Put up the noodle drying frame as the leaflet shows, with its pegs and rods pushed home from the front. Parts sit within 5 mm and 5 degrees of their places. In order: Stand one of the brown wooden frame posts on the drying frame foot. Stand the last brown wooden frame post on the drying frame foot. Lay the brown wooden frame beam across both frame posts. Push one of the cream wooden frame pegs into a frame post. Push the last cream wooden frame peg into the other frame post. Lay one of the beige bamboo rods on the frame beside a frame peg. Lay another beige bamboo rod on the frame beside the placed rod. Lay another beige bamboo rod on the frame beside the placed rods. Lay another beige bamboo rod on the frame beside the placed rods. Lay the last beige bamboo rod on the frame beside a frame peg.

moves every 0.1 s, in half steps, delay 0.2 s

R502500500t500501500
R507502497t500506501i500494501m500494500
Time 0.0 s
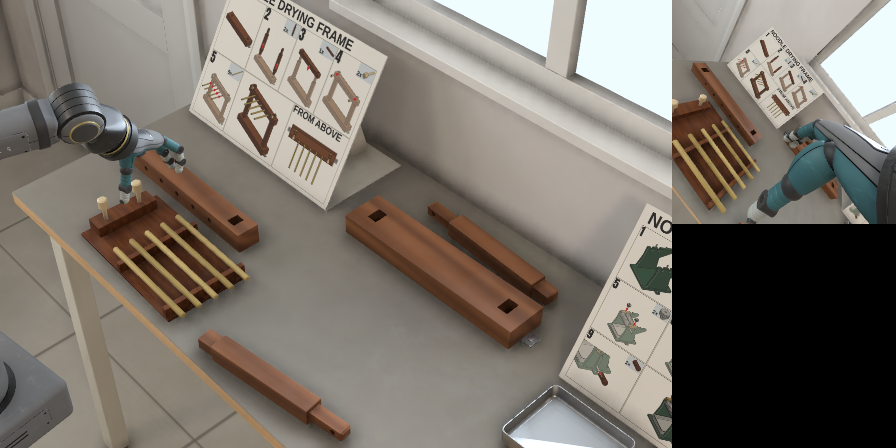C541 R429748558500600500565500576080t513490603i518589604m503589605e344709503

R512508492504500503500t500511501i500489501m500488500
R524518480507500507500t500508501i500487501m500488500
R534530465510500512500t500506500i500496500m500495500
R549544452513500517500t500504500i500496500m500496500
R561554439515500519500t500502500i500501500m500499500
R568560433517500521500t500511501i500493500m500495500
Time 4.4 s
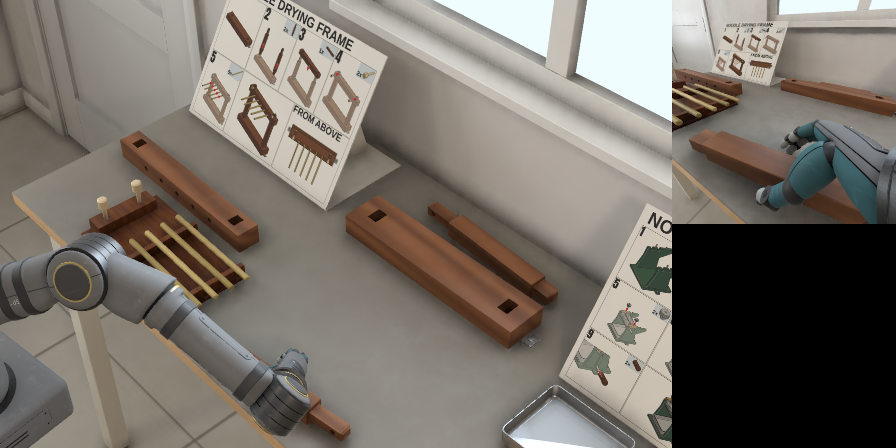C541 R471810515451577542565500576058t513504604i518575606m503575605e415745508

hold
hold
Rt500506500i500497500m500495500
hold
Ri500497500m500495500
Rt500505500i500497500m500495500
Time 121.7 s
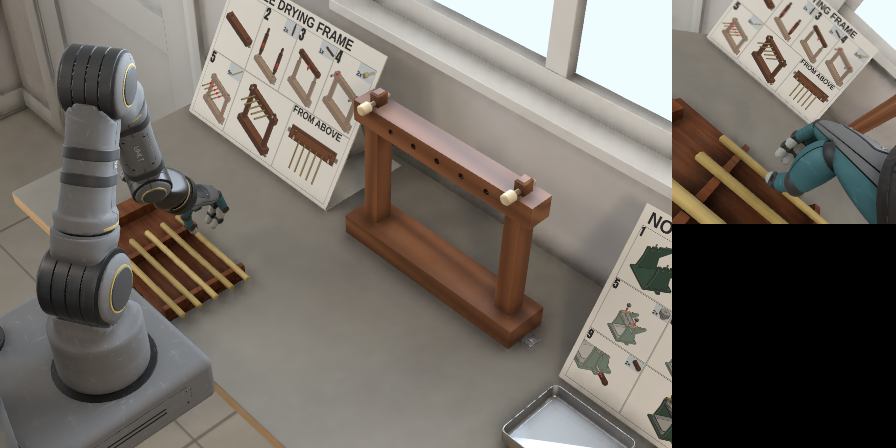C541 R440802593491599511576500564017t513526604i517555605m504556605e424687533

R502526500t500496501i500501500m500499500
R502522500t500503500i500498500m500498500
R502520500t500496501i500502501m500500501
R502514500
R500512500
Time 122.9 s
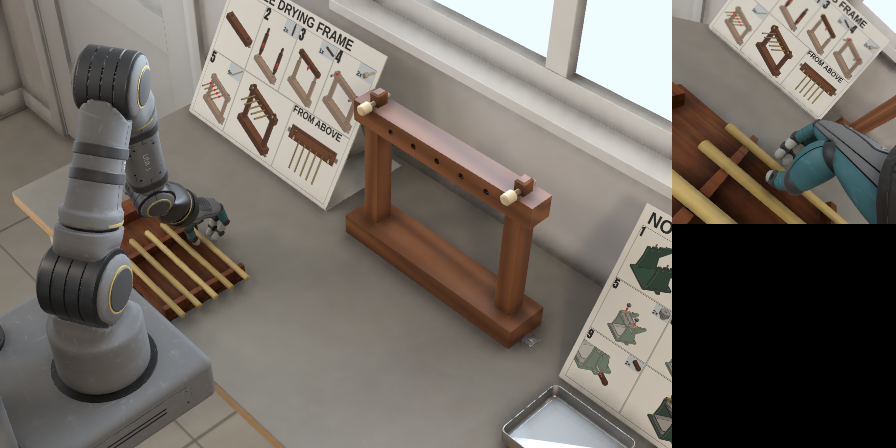C541 R440809594491599511576500564018t513525604i517555605m504555606e427691539

Rt500499500i500495500m500495500
Rt500499500i500495500m500495500
Ri500494500m500495500
Rt500502500i500495500m500499500
Rt500510498i500496498m500499499
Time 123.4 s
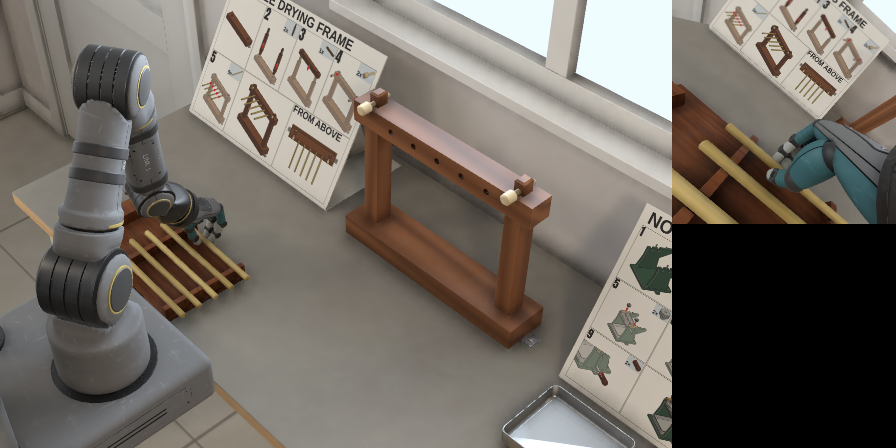C541 R440809594491599511576500564008t513526605i517547606m504546606e427691539

Rt501518494i499492495m500497497
Rt502522491i499488493m500494496
Rt502520492
Rt502520492i500486494m501493497
hold
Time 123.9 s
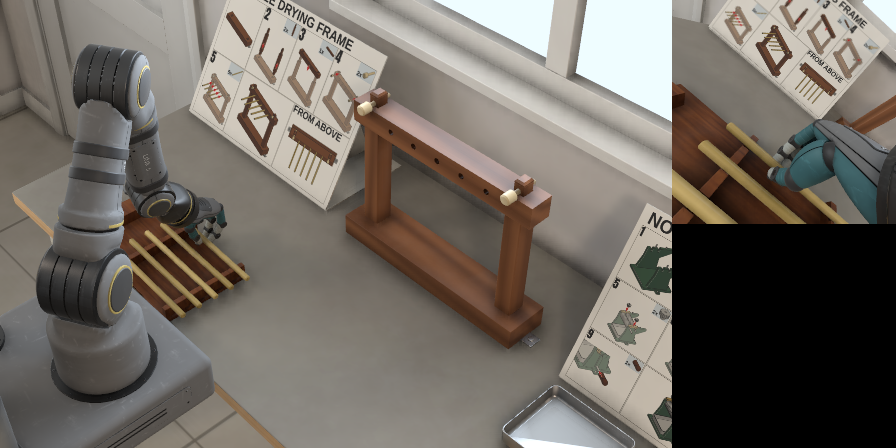C541 R440809594491599511576500564004t513529604i517546605m503546605e427691539

hold
R502496498
R502494498
R502486498
R502480500
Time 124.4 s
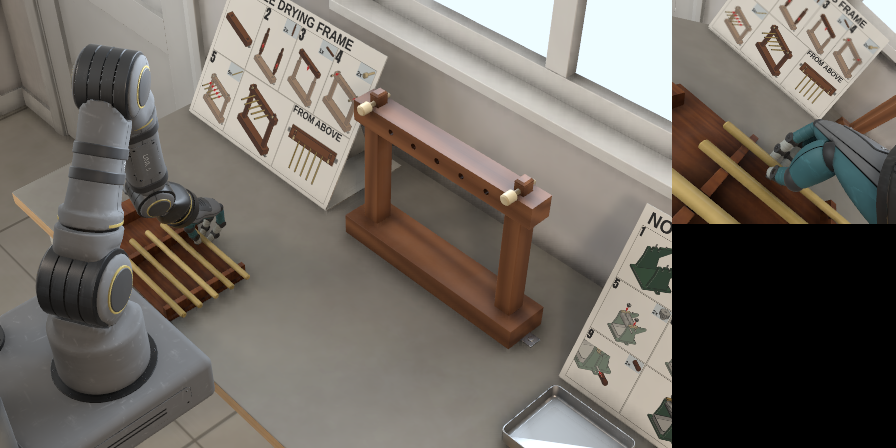C541 R440808594491599511577500564003t514528605i523544605m504545605e427691539

R502466500
R502456498500502500500t503520492i494488495m499493497
R509446495500508500500t502511495i496494497
R515444494500514500500
R524444492500522500500t504511495i498491496
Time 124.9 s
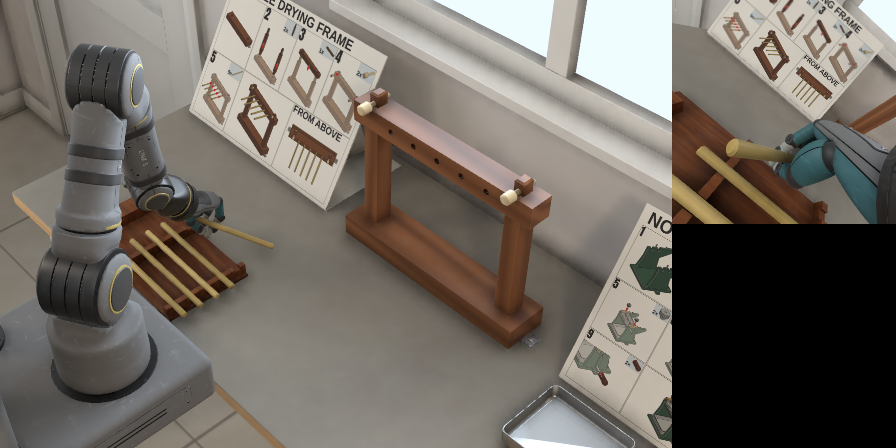C541 R440803594491599511577499564000t512538601i519539603m503542603e424687533

R530448491500530500500m501496498
R535452488500538500500
R539454488498542500500t505512495m501495498
R539456486498544500500
R539458484498544502500
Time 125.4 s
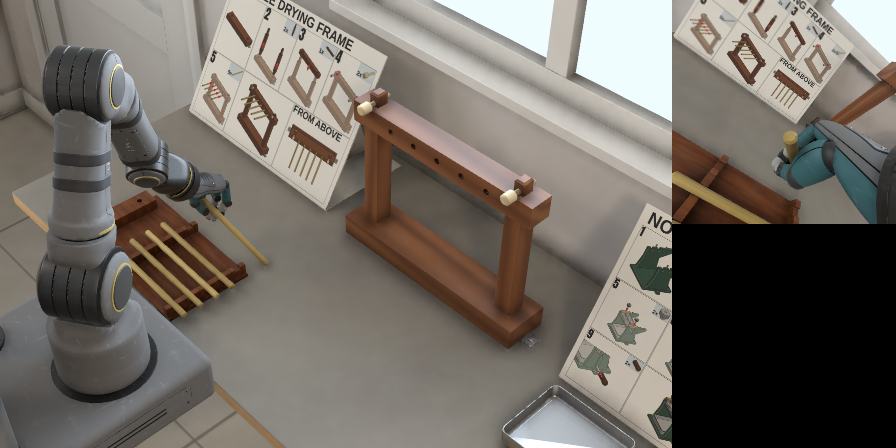C541 R445792592494599513587499549000t509538601i515541604m503542604e421682525

R537458484500546502500
R537458484500546500500i501490496
R539458484500546500500
R541458485498544500500i502490495
R541458485498544500500t506514494m501494497
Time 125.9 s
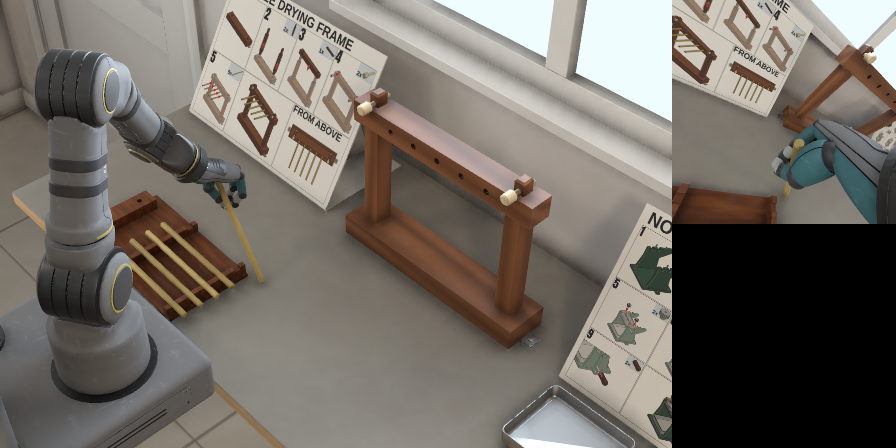C541 R453783589498599514598500519000t509537602i514540604m503542604e421681521

R539458484498544500500i502490495
R540458482500544500500
R542458481500544500500
R549458474500542500500
R559460465498540500500
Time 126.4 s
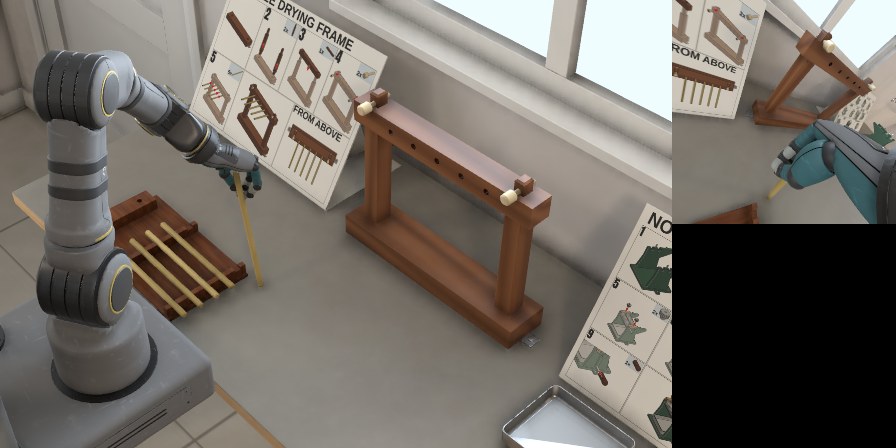C541 R461775586502599513599500488000t509537602i515539603m504542605e421680520

R569460455500536500500
R578462446500534500500
R585460440500532500500
R590460434498530500500
R592460435498528500500
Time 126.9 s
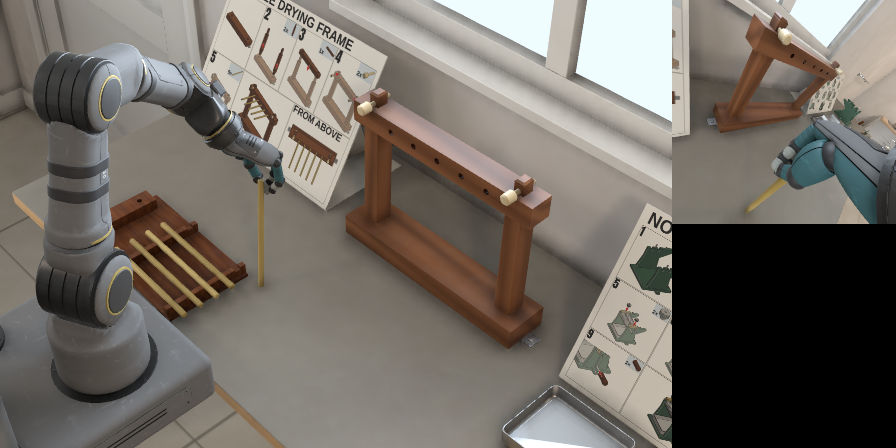C541 R473767578505599513593500462000t509537602i515539603m504542605e422680516

R593462433498528500500
R593464433500530500500
R595464433500530500500
R593462433500530500500
R592462435500528500500
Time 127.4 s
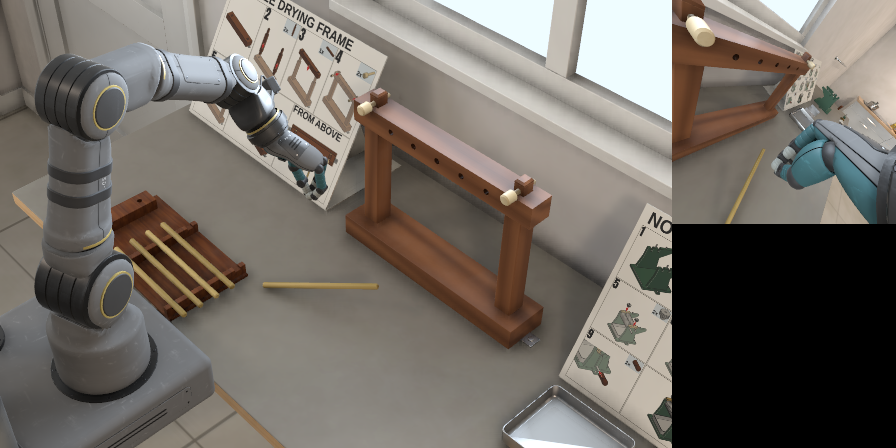C541 R492759564507599511583500444000t509537602i515539603m504542605e425679514

R590464438500526498500
R585468444498524498500
R577476456498518500500
R566482469500514500500
R554490483500508500500e521510522
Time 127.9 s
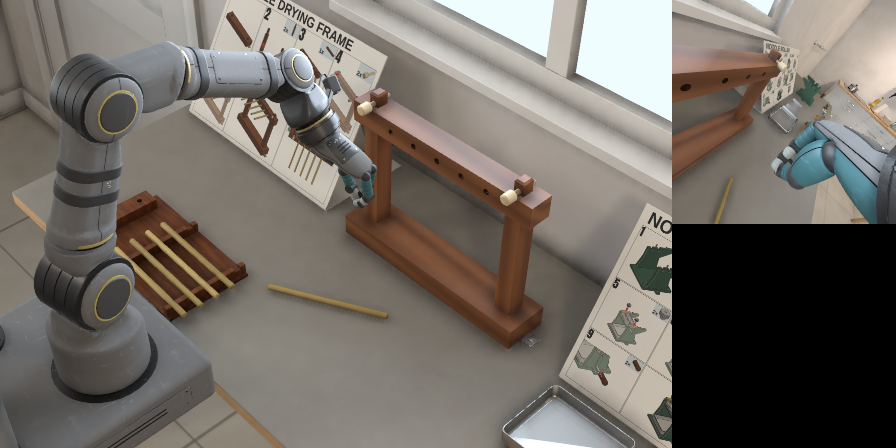C541 R510752552509599509571500429000t509537602i515539603m504542605e430681516

R542494489
R531496497
R522498500
hold
hold
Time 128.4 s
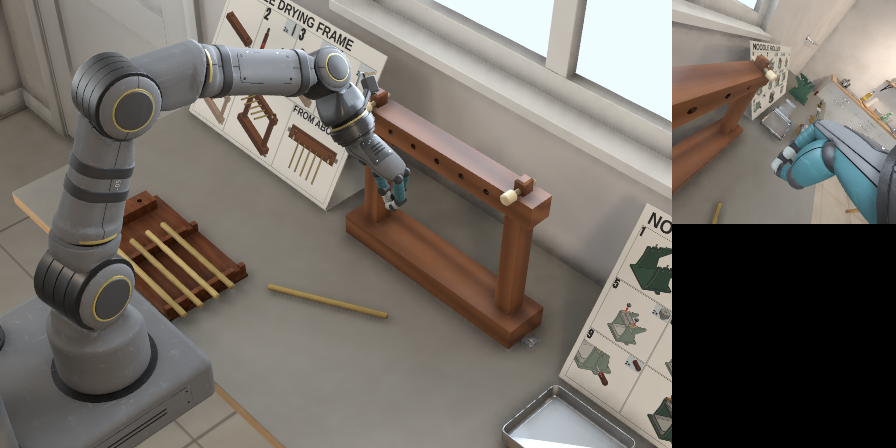C541 R519750549509599508567500426000t509537602i515539603m504542605e434683519

R502500500
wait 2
B500495500
B500483500
B500467500
B500457500
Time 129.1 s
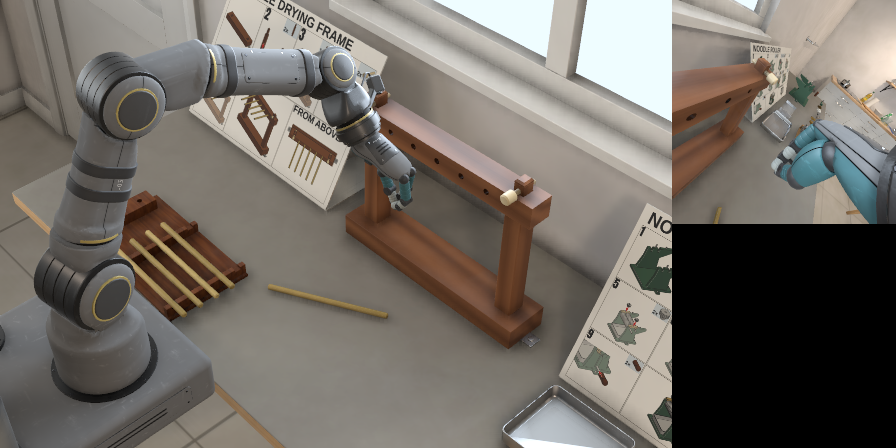C541 R521750548510599508567500426000t509537602i515539603m504542605e436683518

B500457500
B500467500
B500483500
hold
hold
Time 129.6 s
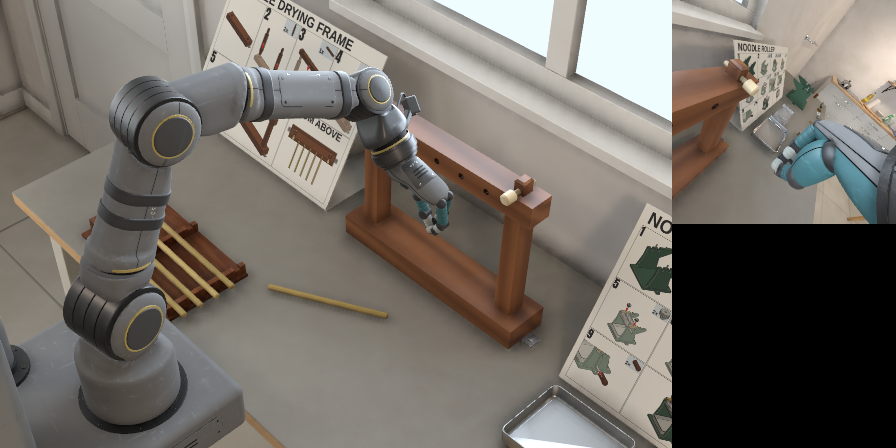C541 R534750534509599509567500426000t509537602i515539603m504542605e447683505

hold
hold
Rt505513495m500497498
Rt505508498i501497499
Rt503493503i500515504m500490486
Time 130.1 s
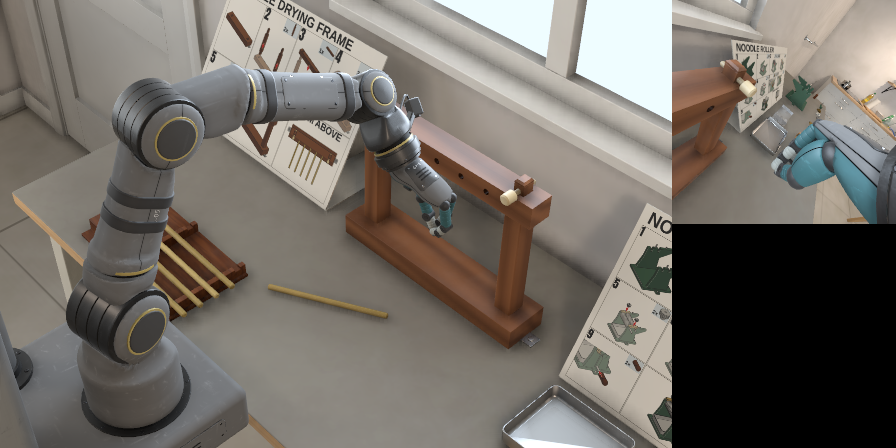C541 R533750534509599508567500426000t509537602i515539603m504543605e447683505

Rt503469505i498533504m501489470
Rt501464503i498543500m501494463
Rt501467499i498533498m501502472
Rt501476496i499520496
Rm500502495
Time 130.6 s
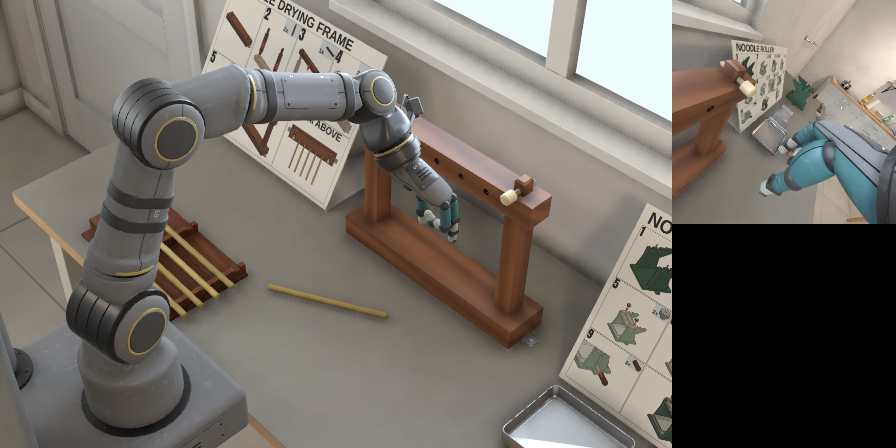C541 R533750534509599508567500426041t512504607i513580606m505535568e447683505

hold
Ri500502499
R498502500500502500500t500507501i500495501
R494508501500504500500t500510498i499490498
R484516501500510502500t500513493i500488491
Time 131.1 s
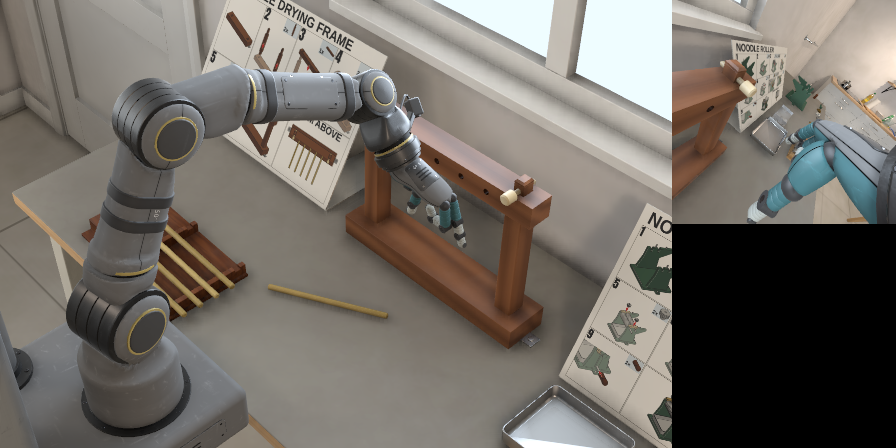C541 R533750534510599508567500426057t513491604i513585605m505537563e447683505

R469528503500518502500t500512488i500491489
R453540504499526504500t500510488i500492488
R438552506499534504500t501511492i501491493
R430560506499538506500t501511497i501490497
R426566508499542506500t501510499i501491499
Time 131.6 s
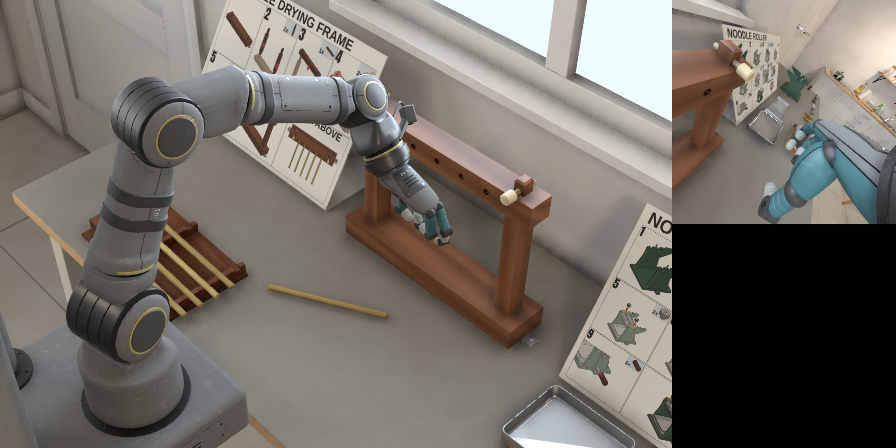C541 R527756535509599507557501418028t513511592i513567592m505537563e447683507

R426568508499542506500t501508500i501495500
R425568509499542506500i501495500
R425568509499542506500t499497500i500498500
R427566512499542506500t499494500
R431566514497542506500t500500499i500498500
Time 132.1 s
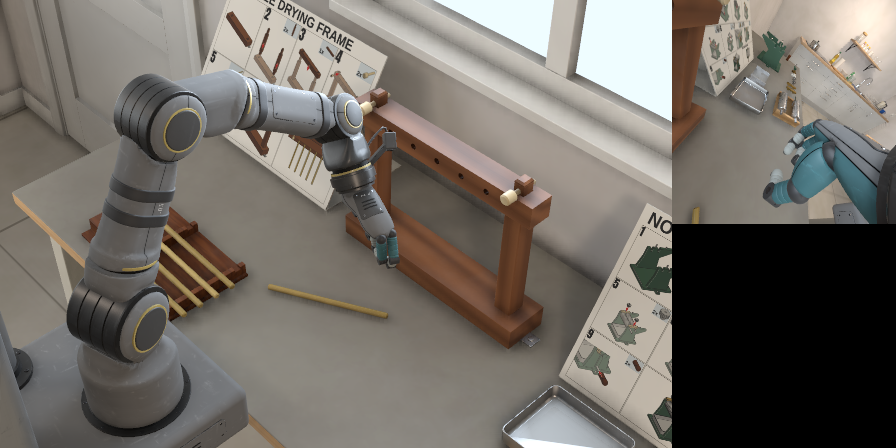C541 R511770537508600504531502405013t514521591i514558592m505537563e447685512

R437564524499542506500t501503500
R446564533499542506500t501504500
R454566543499542506500t500502499i500497499e537542543
R463568550499542506500t500500499i500499500e550550541
R466570557499542506500t500501499i500498499e559558536
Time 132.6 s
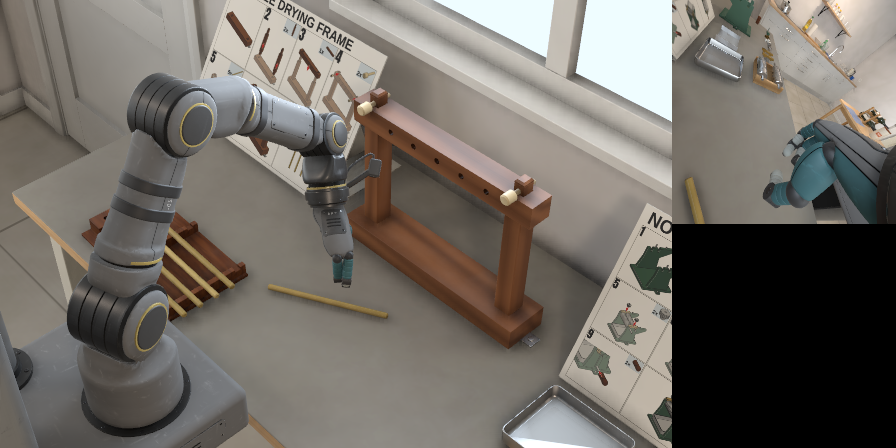C541 R499783542505600501502501400012t514521590i514556591m505537563e450691520

R469568560501540506500t500501500i500501500e559562534
R474568558501538506500t500501501e558566530
R481564552501534506500
R490558545501528504500
R496548534502520502500e536554516
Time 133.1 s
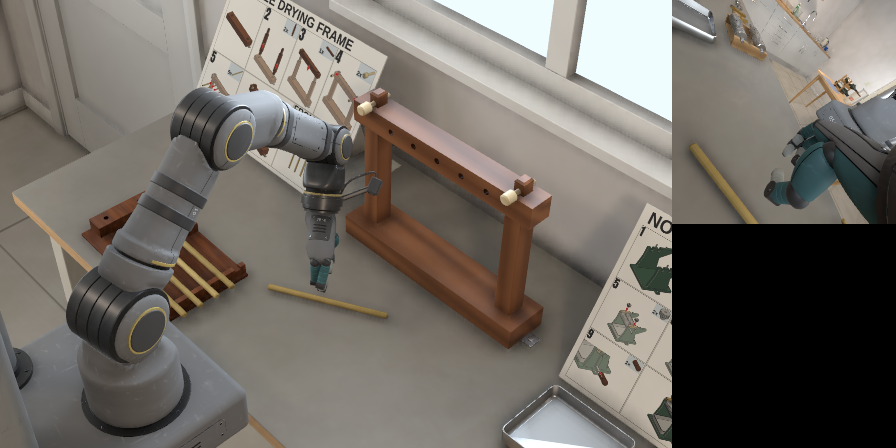C541 R493797554501600499474500403011t514522591i515556591m505537563e462704527

R504538525
R507530515
R510520512e520526501
R509514508
R508508503500500500500
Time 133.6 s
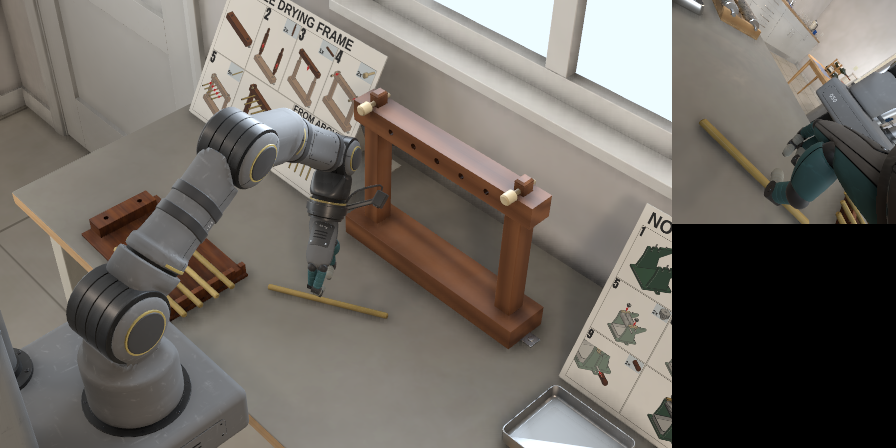C541 R493805559500600500466500406011t514522591i515556591m505537563e467713530

hold
hold
R500498500
hold
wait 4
R500506500
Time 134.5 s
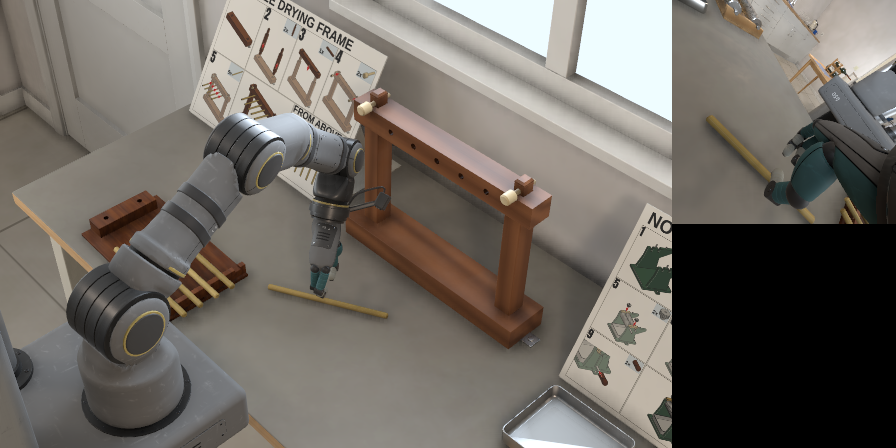C541 R493806560500600500466500406011t514522591i515556591m505537563e469714530

R500514500e511512498
R498526502
R498534500e523526494
R498536500
R498534498e523526494
R498528500
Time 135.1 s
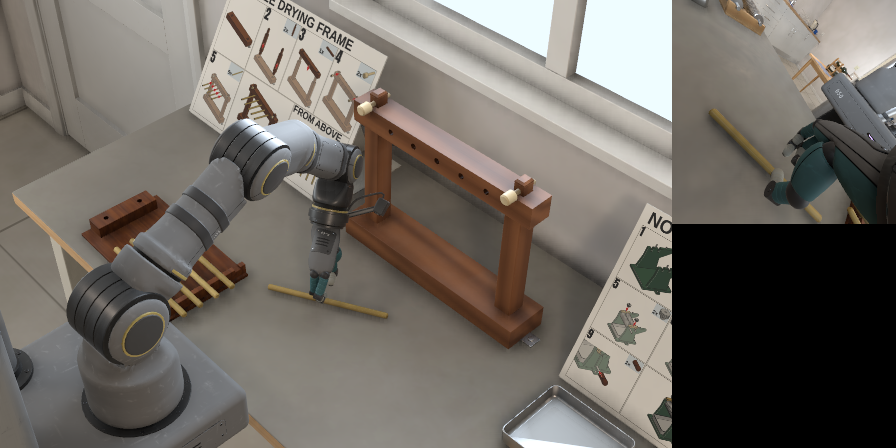C541 R493811560500600500466500406011t514522591i515556591m505537563e471718529

R500522500
R500518500e513516496
R502512500
hold
hold
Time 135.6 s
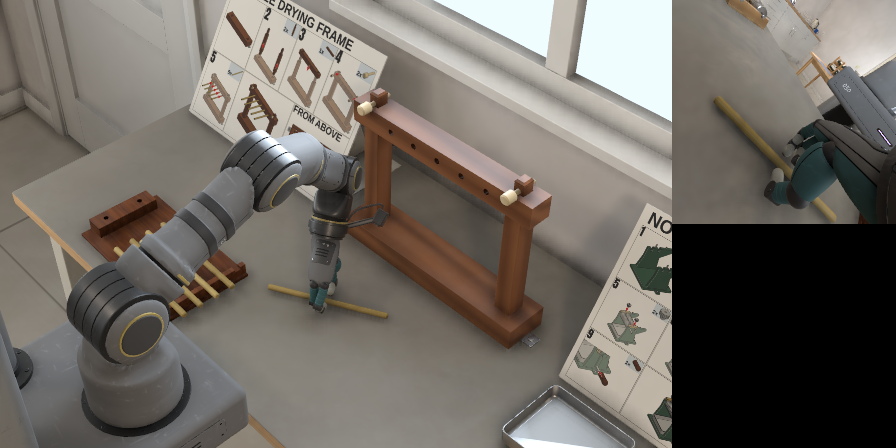C541 R493816560500600500466500406011t514522591i515556591m505537563e474722529

R500500498
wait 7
Rt500505500i500496501
hold
Ri500495500
Ri501495500
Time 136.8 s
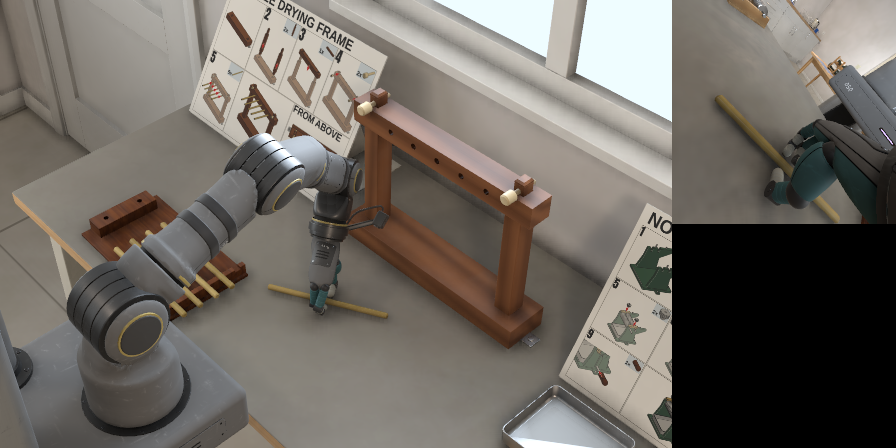C541 R493816560500600500466500406008t514525591i515554592m505537563e475722529

Ri501494500
Rt500502500i500495500
Ri500495500
Rt500500499i500499499
R500500500t501502498i501497498m500500498
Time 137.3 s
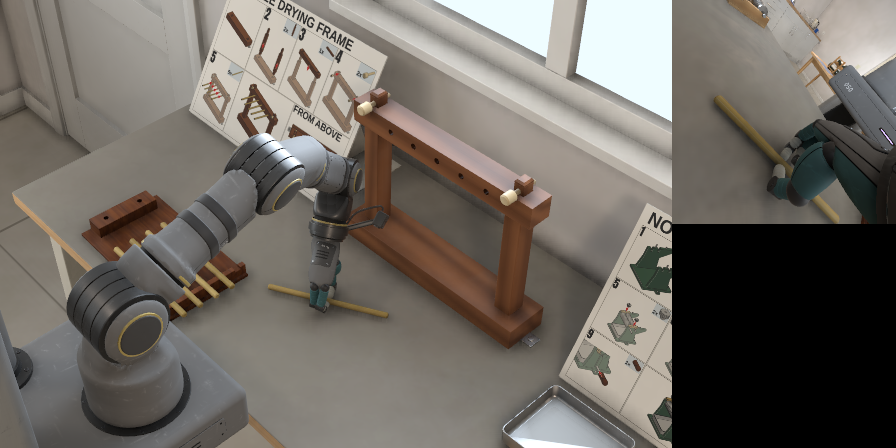C541 R493816560500600500466500406002t514528591i515547592m505537562e475722529

Ri501497497m500500497
Rt501504498i501496498
Rm500500497
hold
Rm500500497
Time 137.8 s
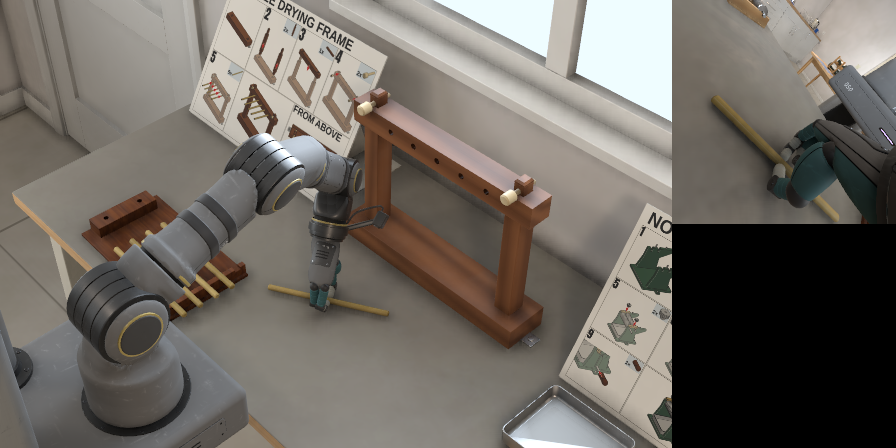C541 R493816560500600500466500406001t515528590i516546591m505537560e475722529

hold
hold
R500492498m500500498e505498493
R498484500
R500478500e509492485
R500476500
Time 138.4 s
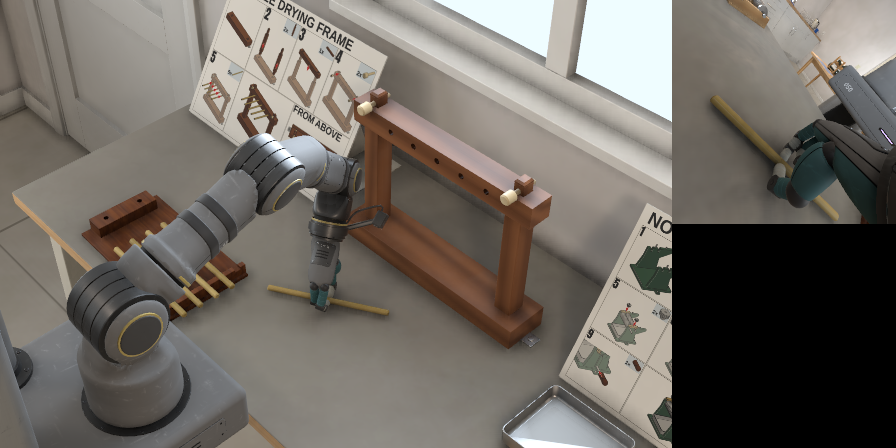C541 R493816560500600500466500406001t515528590i516546591m505537555e475722528

hold
R500490498
hold
hold
R500498500
